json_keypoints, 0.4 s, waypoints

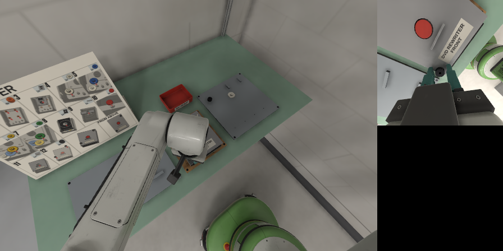R 579 95 57, -1 -1 -100, -78 -63 1, 32. Base. Head -34 64. Camera 493 160 540, 36 -25 -90, -57 -82 0
{"arm": {"points": [580.3, 95.9, 176.7, 599.3, 111.0, 56.4, 558.9, 78.1, 57.1]}, "base": [0.0, 0.0, 0.000], "head": [-0.602, 1.119]}

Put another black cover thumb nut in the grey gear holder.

{"arm": {"points": [580.4, 95.9, 176.6, 595.8, 108.2, 56.3, 562.5, 81.0, 56.9]}}
